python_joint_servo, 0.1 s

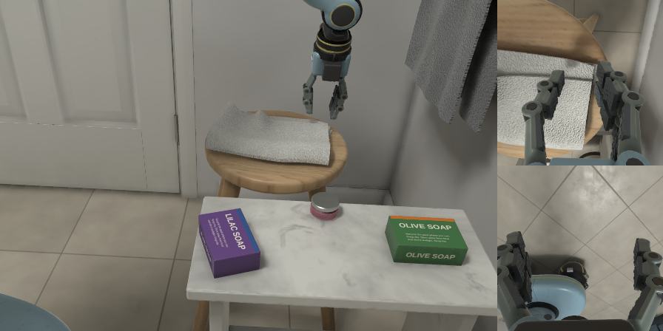R joints 51 0 54 0 -94 0, 628 -243 541, -1 0 -100, 0 -100 0, 104. L joints -27 71 46 93 -50 -93, 104 827 504, -15 14 -98, 71 70 -1, 36. Torso joints 224. Camera 645 97 955, -60 58 -56, 68 73 4
right.servo_j([0.886, 0.003, 0.940, 0.004, -1.643, -0.003])
right.gripper.move(0.104)
left.servo_j([-0.465, 1.235, 0.798, 1.616, -0.881, -1.621])
left.gripper.move(0.036)
torso.move(0.224)

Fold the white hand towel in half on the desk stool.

left.servo_j([-0.456, 1.231, 0.761, 1.700, -0.895, -1.551])
